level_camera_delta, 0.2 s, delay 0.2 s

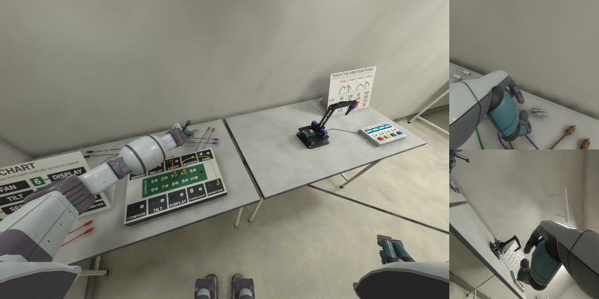R 482 540 57, 42 56 71, -23 -69 68, 5, tips 24 40 133, 26 77 136, 9 54 93. L -238 703 725, 41 75 53, 79 0 -61, 9, tips 24 -37 133, 26 -79 136, 9 -54 93. Base. Head 0 51. Camera 740, 0 78 63, 100 0 0

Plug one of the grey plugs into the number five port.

R500500500i500500500m500500499 L501502499500499501501t500500500i500500500m500500499 B500500500 E500499
